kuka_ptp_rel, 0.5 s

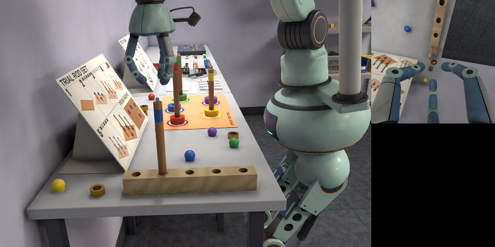R joints -42 28 78 -5 69 -27, 415 368 281, 0 0 -100, 34 94 0, 39, tips 0 -27 146, 24 14 146, -24 14 147. Torso joints 285. Base. Camera 347 1066 433, 1 -94 -35, -100 0 -4

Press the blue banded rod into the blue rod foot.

PTP_REL {A1 -0.01, A2 1.25, A3 0.84, A4 -0.21, A5 -1.76, A6 0.27}
GRIP(39.7)
